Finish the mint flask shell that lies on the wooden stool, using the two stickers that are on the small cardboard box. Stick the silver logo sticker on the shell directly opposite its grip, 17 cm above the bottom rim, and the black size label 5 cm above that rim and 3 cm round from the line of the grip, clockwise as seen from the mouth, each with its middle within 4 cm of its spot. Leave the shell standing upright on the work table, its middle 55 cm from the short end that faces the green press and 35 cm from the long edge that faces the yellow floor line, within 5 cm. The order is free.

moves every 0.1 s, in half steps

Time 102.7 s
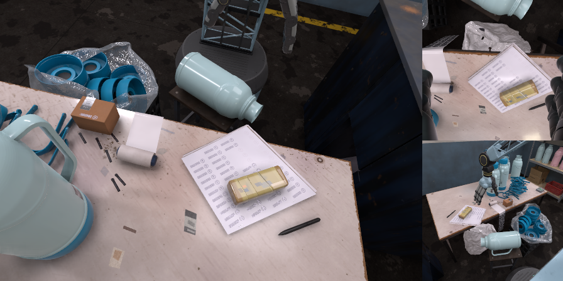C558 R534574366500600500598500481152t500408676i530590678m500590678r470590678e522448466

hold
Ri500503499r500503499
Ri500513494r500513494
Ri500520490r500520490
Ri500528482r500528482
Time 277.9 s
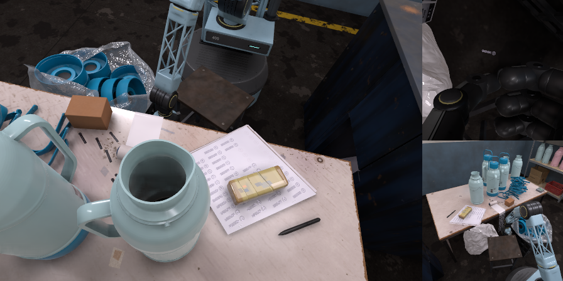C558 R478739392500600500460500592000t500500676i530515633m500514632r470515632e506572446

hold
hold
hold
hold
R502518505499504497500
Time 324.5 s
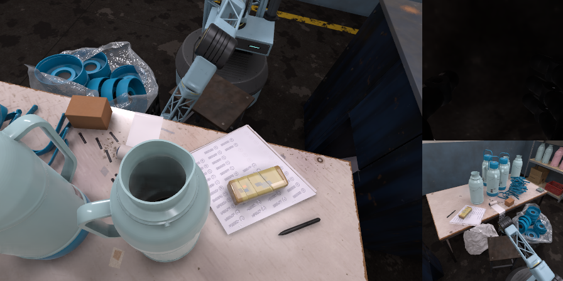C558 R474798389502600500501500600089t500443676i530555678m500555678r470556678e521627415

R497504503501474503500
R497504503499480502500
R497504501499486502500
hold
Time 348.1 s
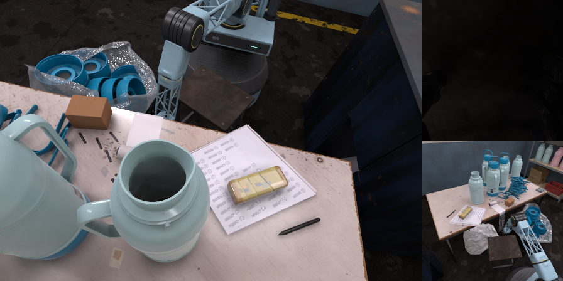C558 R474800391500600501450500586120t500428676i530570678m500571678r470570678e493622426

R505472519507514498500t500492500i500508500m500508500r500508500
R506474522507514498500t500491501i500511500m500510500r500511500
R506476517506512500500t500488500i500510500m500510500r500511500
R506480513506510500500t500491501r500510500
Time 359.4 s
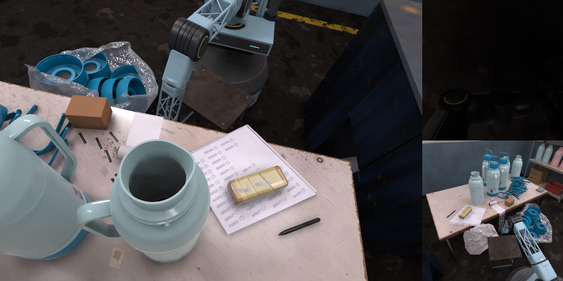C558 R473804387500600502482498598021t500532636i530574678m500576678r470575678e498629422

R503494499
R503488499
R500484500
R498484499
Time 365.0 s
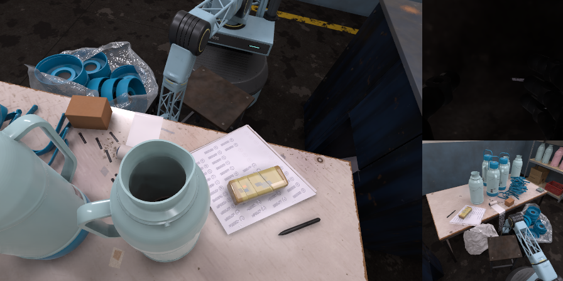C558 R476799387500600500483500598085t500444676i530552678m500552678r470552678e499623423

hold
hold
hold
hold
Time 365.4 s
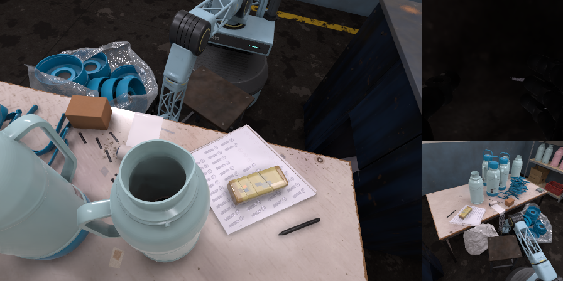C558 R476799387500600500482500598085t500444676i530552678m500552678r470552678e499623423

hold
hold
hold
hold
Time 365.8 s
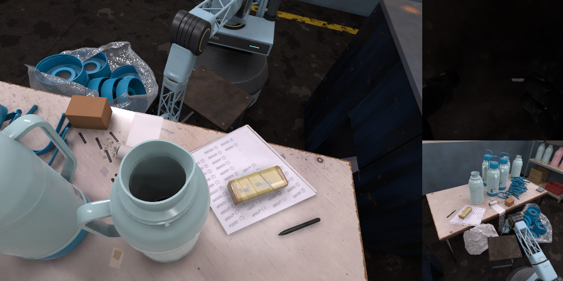C558 R476799387500600500482500598085t500444676i530552678m500552678r470552678e499623423

Ri500499500m500499500r500499500
R497500497t500504500i500496500m500496500r500496500
R493502495t500507500i500493500m500493500r500492500
R492504493t500510500i500490500m500490500r500490500
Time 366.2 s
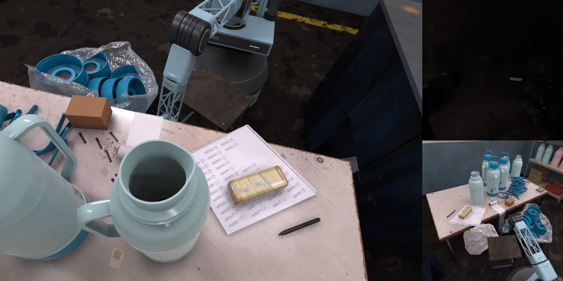C558 R475799386500600500482500598077t500448676i530548678m500548678r470547678e499623423

R490506492t500512500i500489500m500488500r500489500
R488506491t500512500i500488500m500488500r500488500
R487508490t500512500i500488500m500488500r500488500
R488510491t500512500i500488500m500488500r500488500
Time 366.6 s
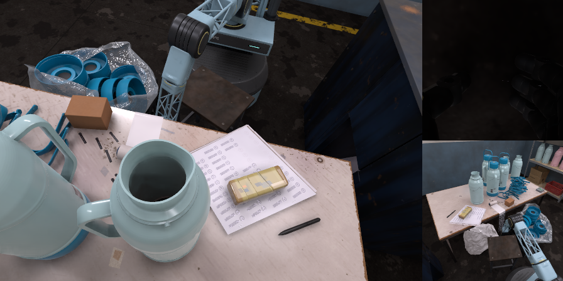C558 R473801384500600500482500598050t500461676i530535678m500534678r470534678e498625423

R488512491t500511500i500495500m500495500r500495500
R488510493t500505500i500495500m500495500r500495500
R489508496t500501500i500499500m500499500r500500501
Rt500503499i500497500m500497500r500497500
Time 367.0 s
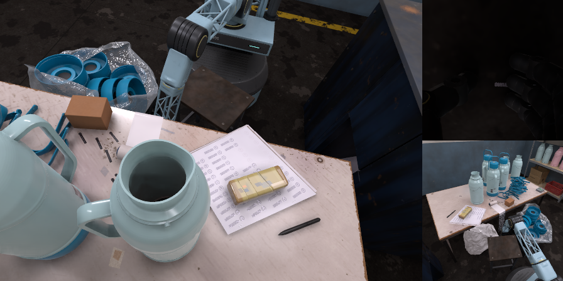C558 R470803383500600500482500598038t500468676i530529678m500529678r470529678e497628423

Rt500508498i500495499m500496499r500496499
Rt500510497i500494499m500495499r500494498
hold
R500500500t500497502i500502501m500502501r500502501
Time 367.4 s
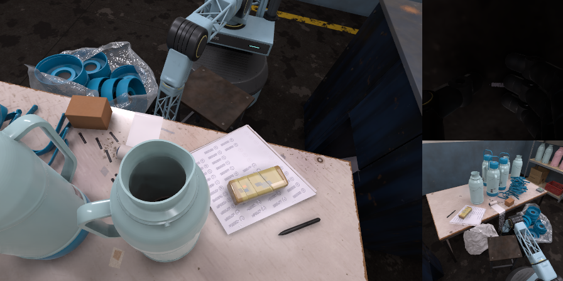C558 R471803383500600500482500598025t500476674i530524677m500524677r470524677e497629423

Rt500495502
hold
hold
hold
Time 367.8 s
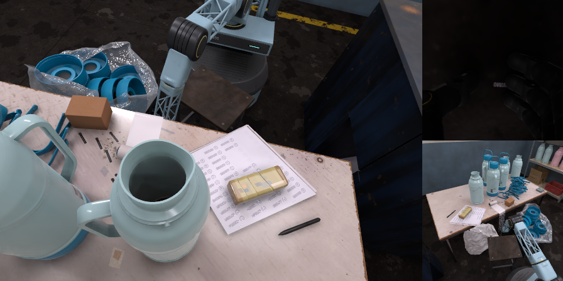C558 R471803383500600500482500598033t500471676i530527678m500527678r470527678e497629423

hold
hold
R502496501
R504492501
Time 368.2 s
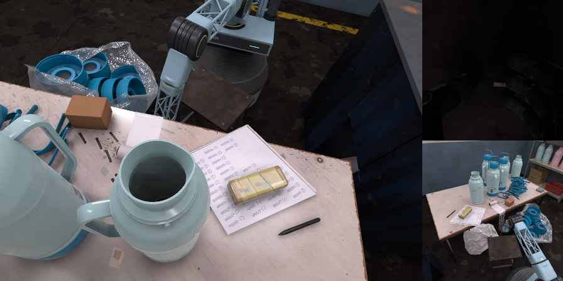C558 R471803383500600500482500598033t500471676i530527678m500527678r470527678e497628423

R504490501
R504490501
R503490503
R503490503
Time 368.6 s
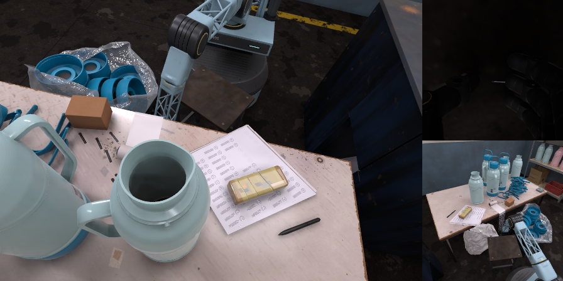C558 R471801384500600500482500598033t500471676i530527678m500527678r470527678e498626423

hold
hold
hold
hold
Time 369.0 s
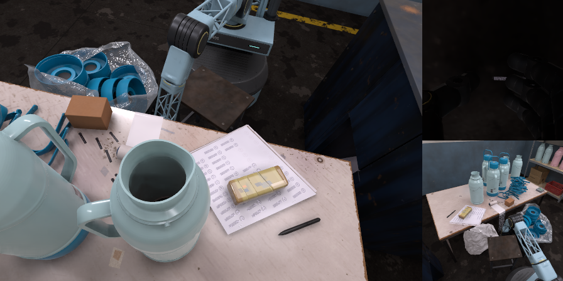C558 R472800384500600500482500598033t500471676i530527678m500527678r470527678e498625423

R501496503500496500500
R502494507500492500500
R502490512501486498500
R502488516503482499500
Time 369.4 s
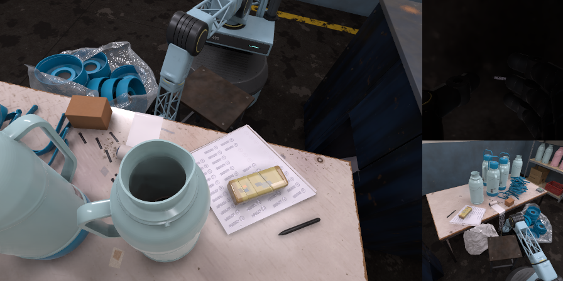C558 R472799386501600500475500597033t500471676i530527678m500527678r470527678e497624424

R501484520503478499500
R504482523503472499500
R502480527501470498500
R504476527503470499500
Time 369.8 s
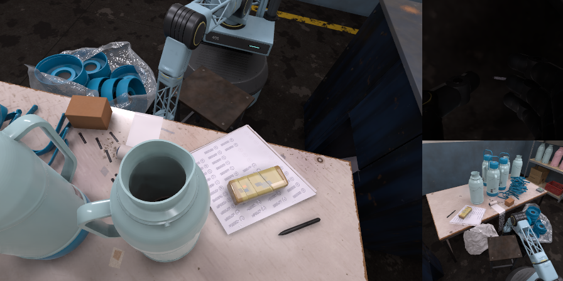C558 R473796390501600501459499591033t500471676i530527678m500527678r470527678e494619426

R501458530504476501500e499454514
R502438529507486505500e517438511
R499420523508500507500e543424506
R500412515507512509500
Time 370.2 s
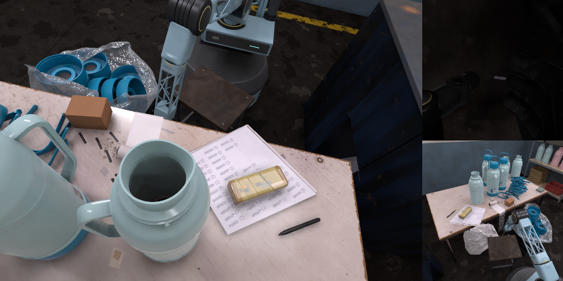C558 R472781396497600505450494587033t500471676i530527678m500527678r470527678e498607429

R502408507504522512500
R500410500503528514500
R502414494499530513500
R505420493498530510500
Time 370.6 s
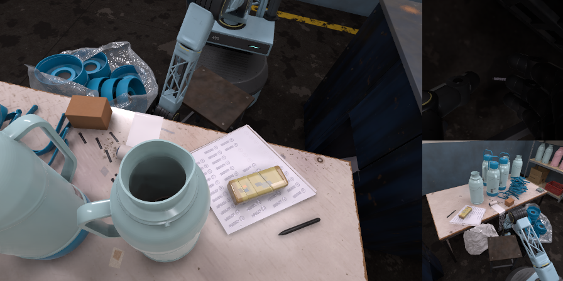C558 R473763397489599506469491595033t500471676i530527678m500527678r470527678e513592429

R507422492497532507500
R508422490496530505500
R507416492496516500500e523436535
R509410493495498496500e500428549
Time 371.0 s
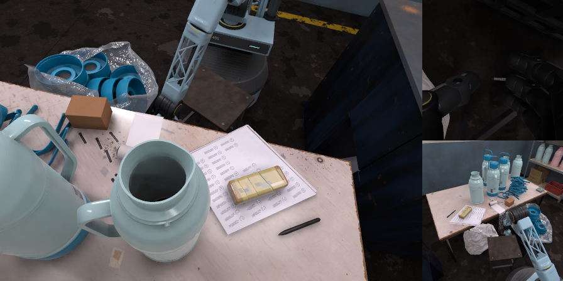C558 R475745395488599504484494599033t500471676i530527678m500527678r470527678e522579434

R509410495495484491500e482426562
R510416496496474490500e472432564
R509432499497470492500
R509448499498468495500
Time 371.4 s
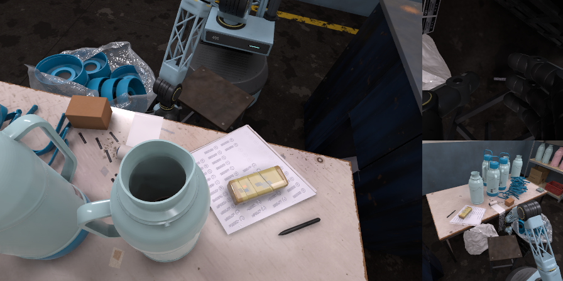C558 R476730394493600500469498595033t500471676i530527678m500527678r470527678e518565447

R508462501498468495500
R509466504497468497500
R509468504499468497500
R510468502498468499500
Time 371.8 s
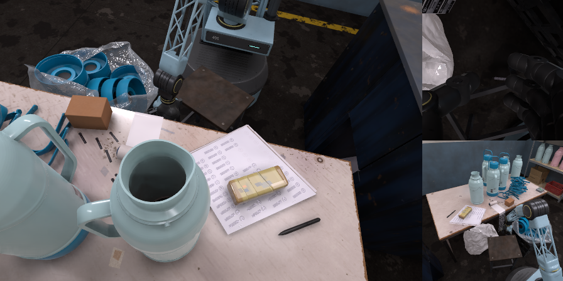C558 R479722395495600497445500583033t500471676i530527678m500527678r470527678e515559454

R507470503498468499500
R509468504499468497500
R507468503499468497500
R509466504498468499500
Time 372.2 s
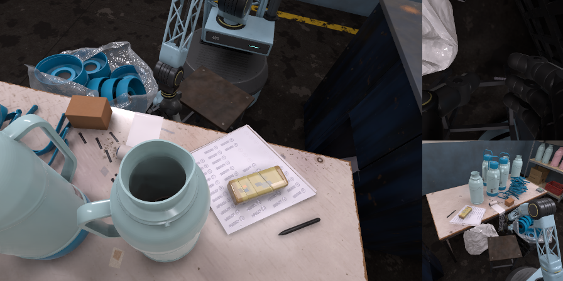C558 R480716395497600494429502570033t500471676i530527678m500527678r470527678e513554461

R511460504498468499500
R512450507498468499500
R514442508500468500500e495468550
R516438508501468498500e499468551
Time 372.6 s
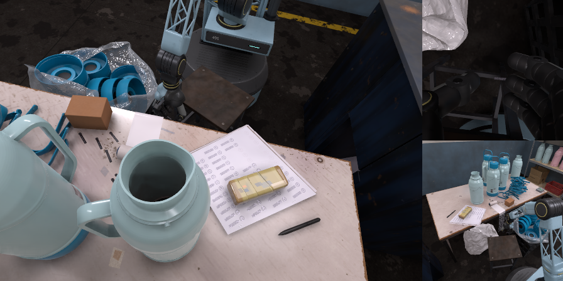C558 R483704397498600493413502549033t500471676i530527678m500527678r470527678e513548470

R514432508501468498500e505466552
R516428508502468501500e512466550
R515420510504470501500
R518414509504474500500
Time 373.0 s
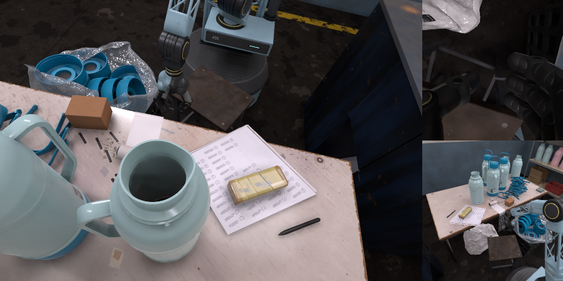C558 R487688399499600493404501528033t500471676i530527678m500527678r470527678e515540481

R517408507505478498500
R516408502507480498500
R515408495507486498500
R517410485504492500500
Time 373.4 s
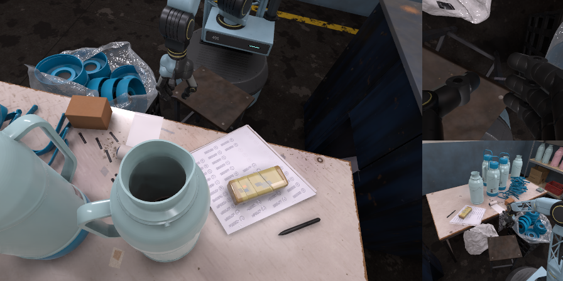C558 R490669399500600497401500515033t500471676i530527678m500527678r470527678e521534490

R514410480504496500500
R513410477504496500500
R513416468
R513420456503500499500
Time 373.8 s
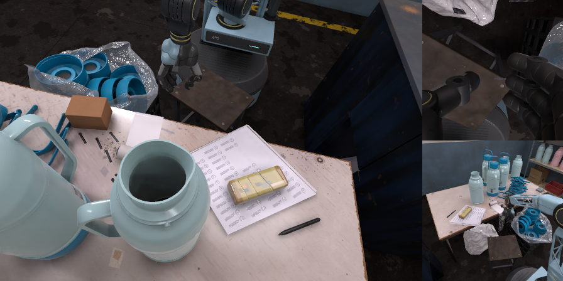C558 R493652395500600498401500513033t500471676i530527678m500527678r470527678e526532494

R515430441
R512438432e487516467
R511448423
R510454420500502500500
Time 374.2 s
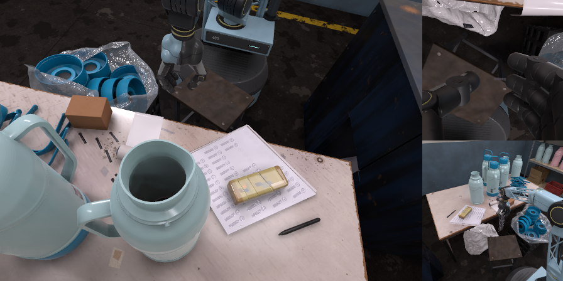C558 R496637379500600500401500513033t500471676i530527678m500527678r470527678e524535488

R512462415500504500500
R509472411500504500500
R508490409500504500500
R507504412500504500500
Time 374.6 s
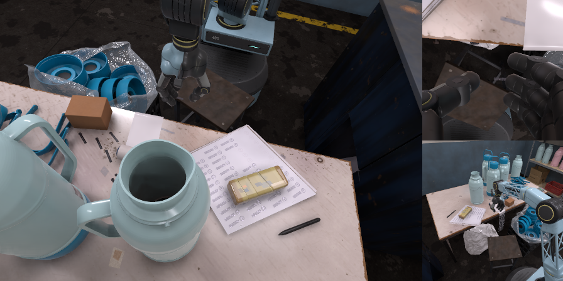C558 R498632364500600500401500515033t500471676i530527678m500527678r470527678e522542475

R506518421500504500500
R506526429
R505526438498502499500
R504524448498502499500
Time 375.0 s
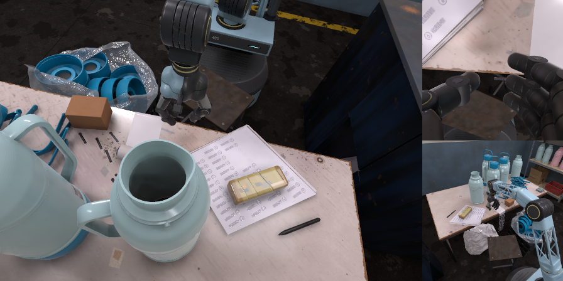C558 R499636348500600501401500517033t500471676i530527678m500527678r470527678e521552461

R502520458
R501518464497502501500
R501512470
R502508479e491516484
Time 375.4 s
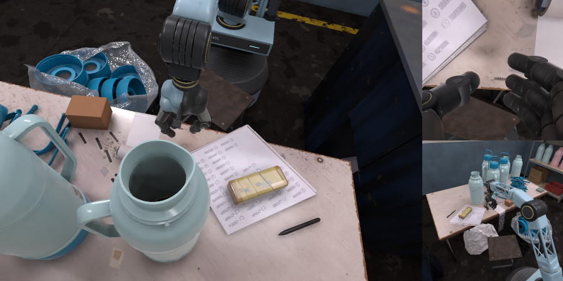C558 R500639340500600500402500519033t500471676i530527678m500527678r470527678e520557454

R500506489
hold
hold
hold
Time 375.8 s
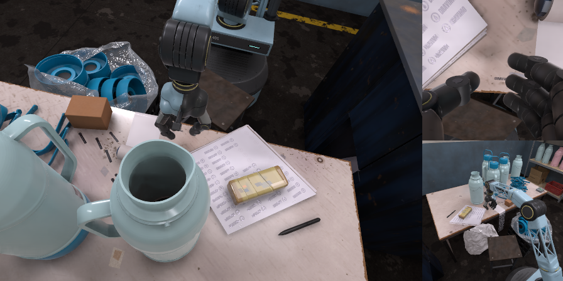C558 R500640339500600500402500519033t500471676i530527678m500527678r470527678e519559453

hold
hold
hold
hold
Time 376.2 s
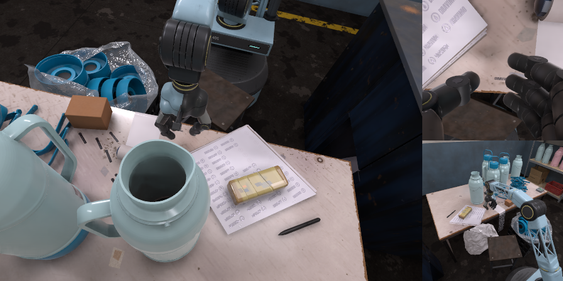C558 R500640339500600500402500519033t500471676i530527678m500527678r470527678e519559453

hold
hold
hold
Re512500496
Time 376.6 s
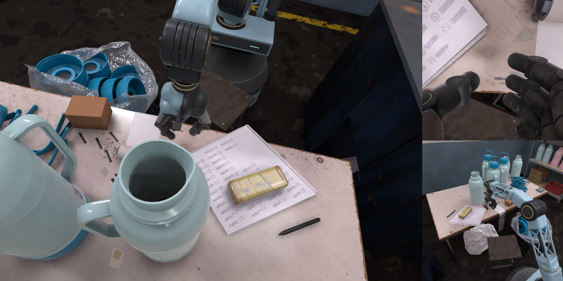C558 R500640339500600500402500519033t500471676i530527678m500527678r470527678e519559453

Re522498494
Re526498493
Re524498492
Re524498492
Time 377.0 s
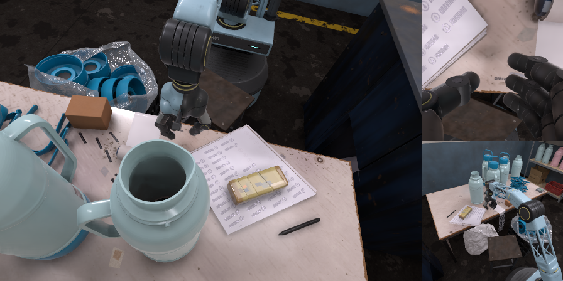C558 R500640339500600500402500519033t500471676i530527678m500527678r470527678e524558452

Re524498492
R500498500e526498495
R503494499495500502500
R506488496488500504500
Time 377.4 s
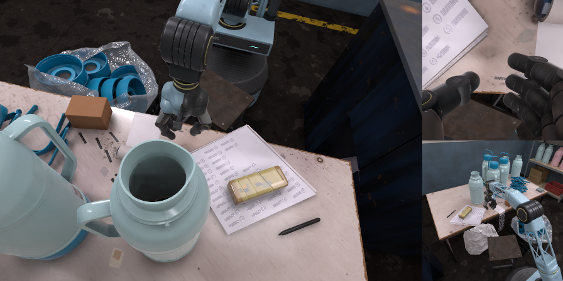C558 R500639339500600497402500518033t500471676i530527678m500527678r470527678e529557451

R509480495479502505500
R512474492472500506500
R514470493467500506500
R516472491465500506500
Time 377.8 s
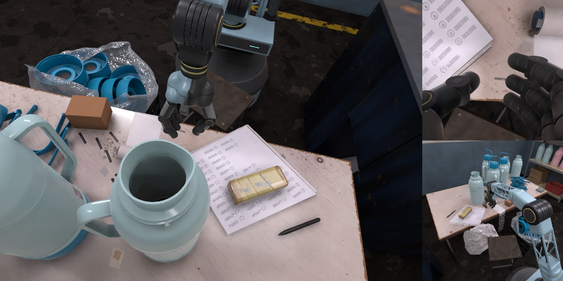C558 R502634337496597477402500519033t500471676i530527678m500527678r470527678e532548461

R516472491465500506500
R519474490465500508500
R522480489465500508500
R524484488465500508500
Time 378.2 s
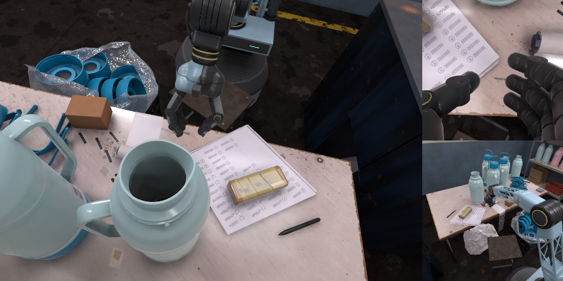C558 R506629334491588454402500519033t500471676i530527678m500527678r470527678e536540473

R527488487465500508500
R529492486465500508500
R529494486465500506500
R529496486464500505500
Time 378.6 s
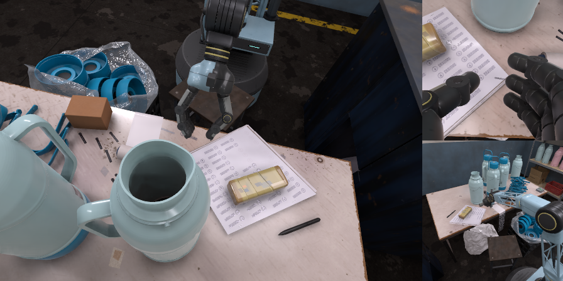C558 R511628330487576436402500519033t500471676i530527678m500527678r470527678e540535481

R531496487463500507500
R531498487465500508500
R532496485465500508500
R530496484465500506500
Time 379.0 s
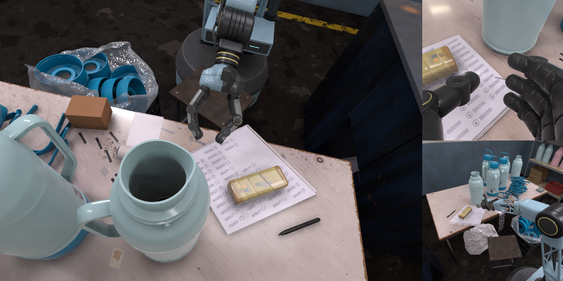C558 R518626326484554417402500519033t500471676i530527678m500527678r470527678e547534484

R530498484467500506500
R527498485467500506500
R527498487469500507500
R519498490474500505500
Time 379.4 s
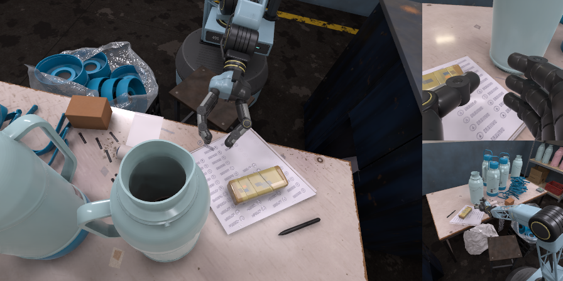C558 R524625323482534408402500519033t500471676i530527678m500527678r470527678e555535481

R516500491481500505500
R509500493486500503500
hold
hold
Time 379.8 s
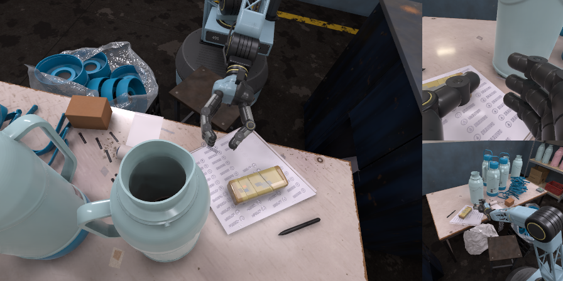C558 R526624322482526405402500519033t500471676i530527678m500527678r470527678e557537478

hold
hold
hold
R500500500501498509500
R500500500502496518500
